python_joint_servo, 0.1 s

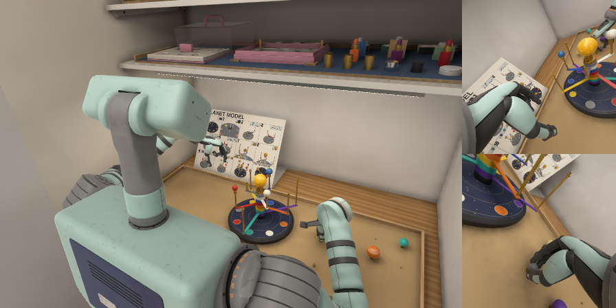R joints 28 24 -14 104 57 -98 39, 513 -179 33, 0 1 -100, 94 34 0, 12, tips 13 25 105, 20 49 106, 5 50 106. L joints 47 51 -14 98 102 -101 40, 531 236 196, -9 -15 -98, -87 50 0, 32, tips 13 -9 105, 13 -69 105, 5 -36 63. Torso joints 300. Base. Camera -220 -345 737, 72 50 -48, 54 -84 -6
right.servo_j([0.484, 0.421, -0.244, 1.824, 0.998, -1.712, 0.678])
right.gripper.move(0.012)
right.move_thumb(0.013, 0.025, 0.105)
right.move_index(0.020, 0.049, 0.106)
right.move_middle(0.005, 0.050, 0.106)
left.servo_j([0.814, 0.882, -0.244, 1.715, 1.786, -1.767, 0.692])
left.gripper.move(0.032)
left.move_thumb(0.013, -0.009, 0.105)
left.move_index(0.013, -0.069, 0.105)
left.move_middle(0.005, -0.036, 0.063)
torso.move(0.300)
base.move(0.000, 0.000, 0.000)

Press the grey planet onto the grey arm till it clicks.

right.servo_j([0.483, 0.421, -0.243, 1.826, 1.000, -1.713, 0.679])
right.gripper.move(0.000)
right.move_thumb(0.014, 0.044, 0.100)
right.move_index(0.019, 0.044, 0.103)
right.move_middle(0.005, 0.045, 0.102)
left.move_index(0.013, -0.070, 0.105)
